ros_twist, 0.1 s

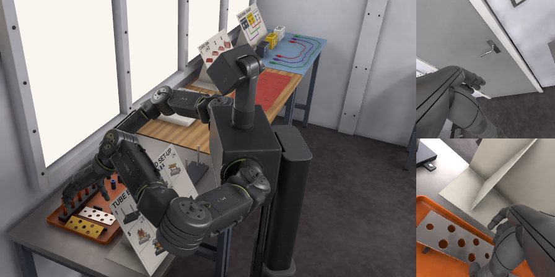R 410 -349 921, 0 0 -100, -77 64 0, 39, tips 12 5 96, 13 75 97, 5 37 62, -9 33 55, -18 32 50. L 493 166 1297, 0 0 -100, -100 0 0, 81, tips 13 10 103, 18 -89 104, 3 -90 105, -11 -90 102, -24 -88 86. Base. Camera 319 1102 2071, -13 -84 -53, -99 12 4

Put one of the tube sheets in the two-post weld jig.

right_twist: {linear: {x: -0.019, y: -0.008, z: -0.005}, angular: {x: 0.02, y: -0.01, z: 0.34}}
right_gripper: {position: 0.043}
right_thumb: {thumb_x: 0.000, thumb_y: -0.014, thumb_z: 0.013}
right_index: {index_x: 0.000, index_y: 0.014, index_z: 0.017}
right_middle: {middle_x: 0.000, middle_y: 0.000, middle_z: 0.000}
right_ring: {ring_x: 0.000, ring_y: 0.000, ring_z: 0.000}
right_little: {little_x: 0.000, little_y: 0.000, little_z: 0.000}
left_twist: {linear: {x: 0.000, y: 0.000, z: 0.000}, angular: {x: 0.00, y: 0.00, z: 0.00}}
left_gripper: {position: 0.081}
left_thumb: {thumb_x: 0.000, thumb_y: 0.000, thumb_z: 0.000}
left_index: {index_x: 0.000, index_y: 0.000, index_z: 0.000}
left_middle: {middle_x: 0.000, middle_y: 0.000, middle_z: 0.000}
left_ring: {ring_x: 0.000, ring_y: 0.000, ring_z: 0.000}
left_little: {little_x: 0.000, little_y: 0.000, little_z: 0.000}
cmd_vel: {linear: {x: 0.000, y: 0.000}, angular: {z: 0.00}}
